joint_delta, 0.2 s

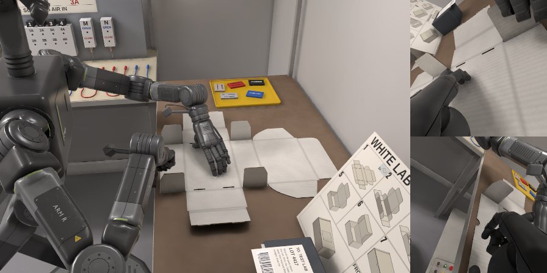R joints 48 54 -51 136 75 -67 -4, 313 -94 36, 2 6 -100, 27 96 7, 29, tips 16 17 107, 16 77 107, 6 44 75, -10 40 66, -21 39 59. L joints 60 24 -59 94 72 -69 -19, 475 -5 -4, 1 -2 -100, -24 97 -2, 96, tips 15 37 105, 21 -130 107, 4 -132 106, -13 -130 104, -31 -125 83. Torso joints 275. Base. Camera 302 -920 720, 16 82 -56, 98 -20 -1

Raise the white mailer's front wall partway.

R509493502475513498481499t500499499i500500500m501500500r500500499l500500500 L495498493492497499496500t499499501i499501500m500502503r500500500l500500500 B500500500
